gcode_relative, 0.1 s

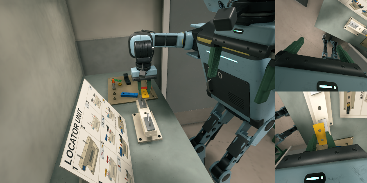R 470 -117 1008, 0 -2 -100, 98 -22 0, 31. L 432 292 1239, 0 0 -100, 0 -100 0, 110. Base. Camera 721 501 1407, -28 -81 -51, -93 36 -5

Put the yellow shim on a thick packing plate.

T1 G91 G1 X6.9 Y22.5 Z1.9 A-0.2 B-0.1 C0.2 S0.2
